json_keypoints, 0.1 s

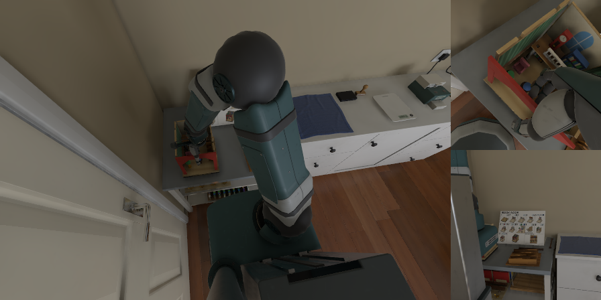R 357 226 956, -52 -1 -86, 85 11 -51, 29, tips 15 35 124, 23 78 99, 4 79 104. Base. Head -10 61. Camera 5 162 1652, 48 -8 -87, -17 -99 0
{"arm": {"points": [419.3, 226.3, 1058.8, 336.5, 222.9, 968.6, 377.8, 228.4, 943.6], "thumb": [14.9, 34.8, 124.0], "index": [22.7, 77.6, 99.0], "middle": [4.2, 79.1, 104.3]}, "base": [0.0, 0.0, 0.000], "head": [-0.167, 1.058]}

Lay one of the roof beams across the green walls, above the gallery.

{"arm": {"points": [421.3, 226.1, 1059.7, 338.2, 222.7, 969.7, 380.2, 228.2, 944.3], "thumb": [14.7, 34.7, 123.9], "index": [22.8, 77.9, 99.7], "middle": [4.3, 78.7, 104.9]}, "head": [-0.164, 1.058]}
